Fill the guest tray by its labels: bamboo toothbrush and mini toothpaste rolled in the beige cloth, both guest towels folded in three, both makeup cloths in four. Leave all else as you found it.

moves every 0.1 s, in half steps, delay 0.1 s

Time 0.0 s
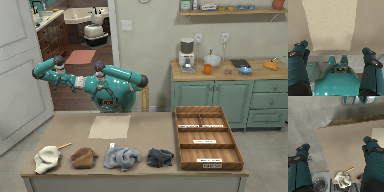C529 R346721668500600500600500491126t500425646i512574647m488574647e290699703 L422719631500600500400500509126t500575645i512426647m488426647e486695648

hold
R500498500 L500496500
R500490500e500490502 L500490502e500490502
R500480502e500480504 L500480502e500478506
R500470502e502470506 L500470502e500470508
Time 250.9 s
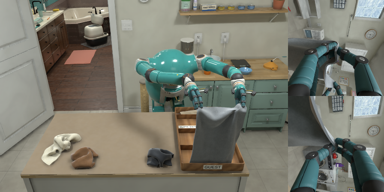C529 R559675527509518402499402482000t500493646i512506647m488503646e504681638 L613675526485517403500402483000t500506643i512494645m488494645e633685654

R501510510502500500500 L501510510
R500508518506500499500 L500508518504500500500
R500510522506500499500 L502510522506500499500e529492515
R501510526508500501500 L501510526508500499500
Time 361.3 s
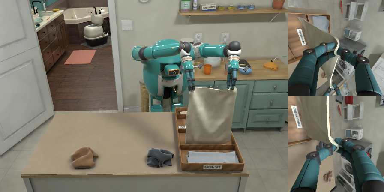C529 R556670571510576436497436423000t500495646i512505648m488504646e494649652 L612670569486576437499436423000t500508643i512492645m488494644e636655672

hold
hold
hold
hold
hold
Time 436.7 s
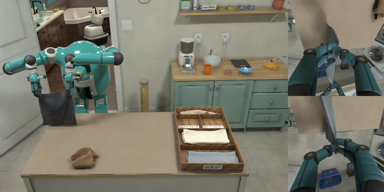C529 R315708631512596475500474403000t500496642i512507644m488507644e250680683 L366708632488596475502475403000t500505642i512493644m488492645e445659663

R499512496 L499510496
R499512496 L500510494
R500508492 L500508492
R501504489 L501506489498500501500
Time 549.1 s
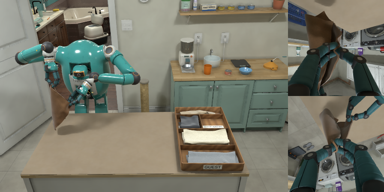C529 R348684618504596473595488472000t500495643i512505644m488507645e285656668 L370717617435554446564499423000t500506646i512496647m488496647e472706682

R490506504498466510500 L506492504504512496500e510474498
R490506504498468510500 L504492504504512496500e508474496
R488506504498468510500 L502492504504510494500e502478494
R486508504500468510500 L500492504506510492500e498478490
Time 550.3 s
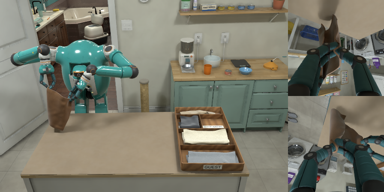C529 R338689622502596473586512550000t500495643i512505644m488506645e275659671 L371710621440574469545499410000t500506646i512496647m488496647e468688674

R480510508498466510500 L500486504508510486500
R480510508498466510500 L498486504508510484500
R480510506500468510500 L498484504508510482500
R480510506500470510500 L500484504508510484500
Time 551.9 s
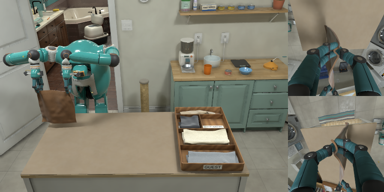C529 R316699628500596473505527596000t500495642i512505644m488506645e256663682 L365700628496597475503475403000t500506646i512497646m488496647e437661663

R490502502500490504500 L494496502496504490500
hold
R500500500
L500500500
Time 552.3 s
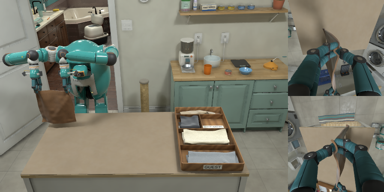C529 R314699628499596473500527596000t500495642i512505644m488506644e255663683 L364699628500596473500473404000t500506646i512497646m488496647e434660663

hold
hold
hold
hold
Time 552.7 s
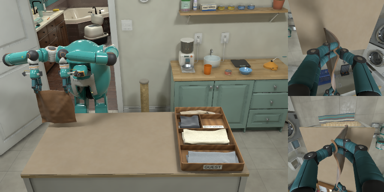C529 R315699628499596473500527596000t500495642i512505644m488506644e255664683 L364699628500596473500473404000t500506646i512497646m488496647e434660663

hold
hold
hold
hold
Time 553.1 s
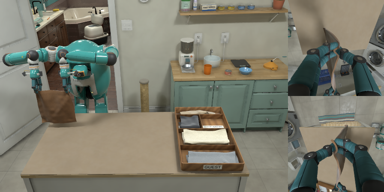C529 R315699628499596473500527596000t500495642i512505644m488506644e255664683 L364699628500596473500473404000t500506646i512497646m488496647e434660663

hold
hold
hold
hold
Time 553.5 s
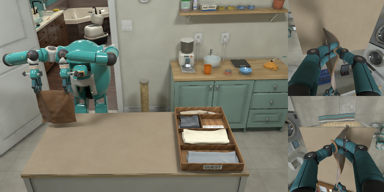C529 R315699628499596473500527596000t500495642i512505644m488506644e255664683 L364699628500596473500473404000t500506646i512497646m488496647e434660663

hold
hold
hold
hold
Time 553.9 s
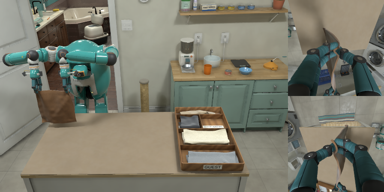C529 R315699628499596473500527596000t500495642i512505644m488506644e255664683 L364699628500596473500473404000t500506646i512497646m488496647e434660663

hold
hold
hold
hold
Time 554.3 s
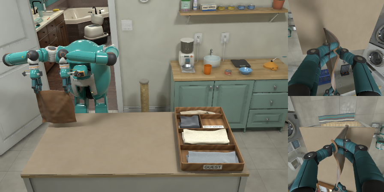C529 R315699628499596473500527596000t500495642i512505644m488506644e255664683 L364699628500596473500473404000t500506646i512497646m488496647e434660663

R500512502 L498512502
R498524502 L498524502
R496532502 L498534502
R496534502 L496536502
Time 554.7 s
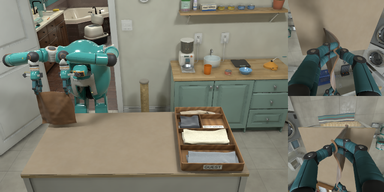C529 R314704629499596473500527596000t500495642i512505644m488506644e254666684 L364704628500596473500473404000t500506646i512497646m488496647e434662663

R498530498 L496530498
R500522490 L498522490
R500516472 L502516472
R499514454 L501512456
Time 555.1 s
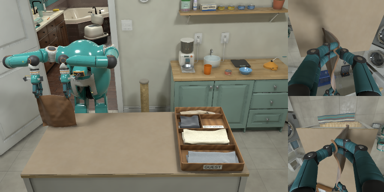C529 R314708627499596473500527596000t500495642i512505644m488506644e253668684 L363709627500596473500473404000t500506646i512497646m488496647e434665662

R499514448498500500500 L499512450500502500500
R499516454 L499516452
R499522460496500500500 L499524458496500500500
R499528462 L499530462
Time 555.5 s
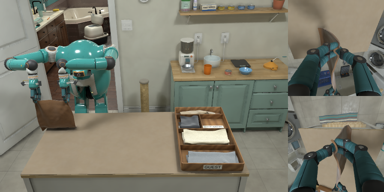C529 R314712617499596472500528596000t500495642i512505644m488506644e257670680 L363712616500596473499473404000t500506646i512497646m488496647e431666662

R500532464496500500500 L500532464496500500500
R500534468494500500500 L500532468494500500500
R500536472e506512494 L500534472
R500536476 L500536476
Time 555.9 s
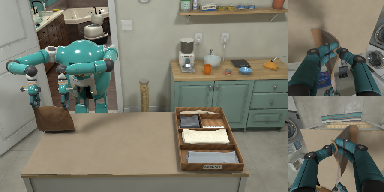C529 R314721608499595469500531595000t500495642i512505644m488506644e260675677 L363720608500595470499470405000t500506646i512497646m488496647e428671661

R500536478496500498500 L500538478496500500500
R500540480 L500540478
R500544480498500500500 L500542480
R500540480 L500540482498500500500
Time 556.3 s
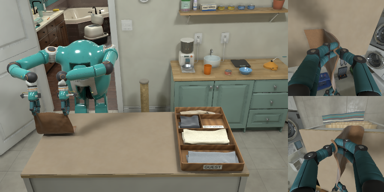C529 R314728604500595468501532595000t500495642i512505644m488506644e261678676 L363728604500595468499468405000t500506646i512497646m488496647e427675661

R500538484496500500500 L500538484
R502534486 L500534486498500500500
R500526490 L500526488
R500518492 L500520492498500500500
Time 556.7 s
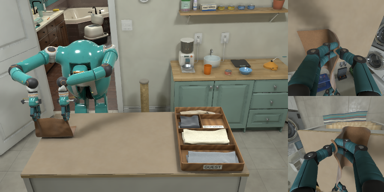C529 R314736600500594466500534594000t500495642i512505644m488506644e263682675 L363736600500594467499467406000t500506646i512497646m488496647e425679661

R500510496 L500512496
hold
R500500500
hold
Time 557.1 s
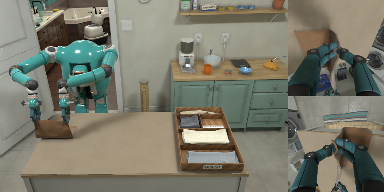C529 R314738600500594466501534594000t500495642i512505644m488506644e264684675 L363738599500594466499466406000t500506646i512497646m488496647e425681661

hold
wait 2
R502506506498500500500 L500506508498500500500
R502512512494498500500 L500512516494498500500
R500520518492496500500 L502520522492498500500
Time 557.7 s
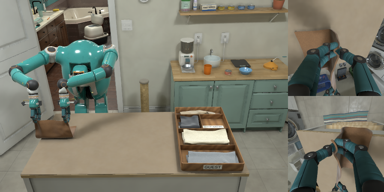C529 R314739601500593464500536593000t500495642i512505644m488506644e263684676 L363739601500593464500464407000t500506646i512497646m488496647e426682661

R500522522492496500500 L502522526492498500500
R502524522492498500500 L502526530492496500500
R502526524492498500500 L500526532492496500500
R502528526490496500500 L502528530492496500500
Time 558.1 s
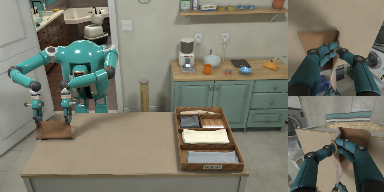C529 R314744606501591458498542591000t500495642i512505644m488506644e258687679 L363745607501591458502458409000t500506646i512497646m488496647e431685661

R500530528490496500500 L502530530490498500500
R500532528490498498500 L500530534490498500500
R500530528490498498500 L498532536490496498500
R500530530490496500500 L498532532490496498500
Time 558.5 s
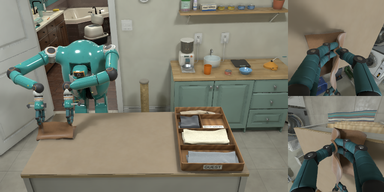C529 R315751612502587451496549587000t500495642i512505644m488506644e254691684 L364751614502587452504451413000t500506646i512497646m488496647e433689662

R498532530490496500500 L498532530490498500500
R500532526490498498500 L500532530492498500500
R500530526492500498500 L500530528492498498500
R500528524494500500500 L500528528492500498500
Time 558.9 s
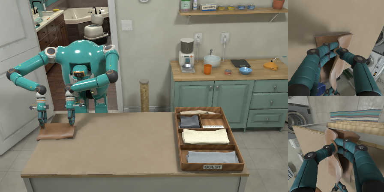C529 R315758618503583445495555583000t500495642i512505644m488506644e250695688 L364758620504584446505445416000t500506646i512497646m488496647e434694663

R498528522494498500500 L498526526494500500500
R500524520494498500500 L500522520496498500500
R500516516496500500500 L500516514496500500500
R500508508498500500500 L500508508
